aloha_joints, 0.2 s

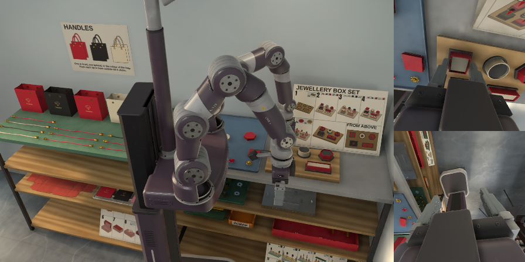R joints -15 2 25 122 0 31 15, 330 -117 251, 0 0 -100, 0 -100 0, 94. L joints 33 48 21 97 -1 14 49, 380 398 60, 0 0 -100, 99 -16 0, 51. Torso joints 782. Base. Camera 245 -1033 1122, -15 81 -57, 99 15 -6
[0.579, 0.834, 0.363, 1.689, -0.011, 0.252, 0.847, 0.54, -0.257, 0.042, 0.428, 2.135, -0.001, 0.537, 0.258, 1.00, 0.782, 0.000, 0.000, 0.000]

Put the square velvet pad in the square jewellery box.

[0.579, 0.834, 0.363, 1.689, -0.011, 0.252, 0.846, 0.54, -0.257, 0.042, 0.428, 2.135, -0.001, 0.537, 0.258, 1.00, 0.782, 0.000, 0.000, 0.000]
